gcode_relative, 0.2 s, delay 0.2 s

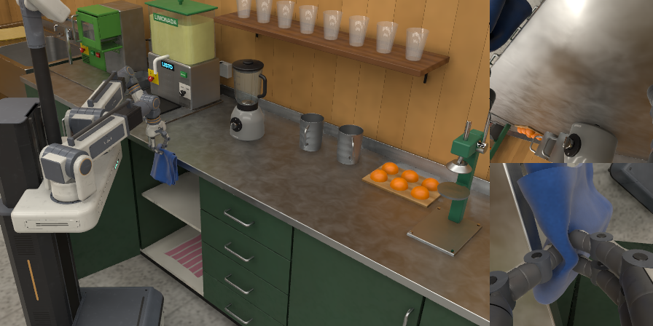R 309 305 958, 11 12 -99, -76 -63 -16, 3, tips 0 -14 145, 12 6 147, -12 6 146. L 247 545 1002, 52 -33 -79, 10 94 -33, 126, tips 0 75 146, 12 -74 147, -12 -74 147. Camera 628 -1809 2073, 2 87 -49, 100 -2 1

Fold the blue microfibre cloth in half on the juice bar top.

T1 G91 G1 X23.6 Y23.3 Z-2.2 A4.0 B-3.8 C-0.2 S0.0
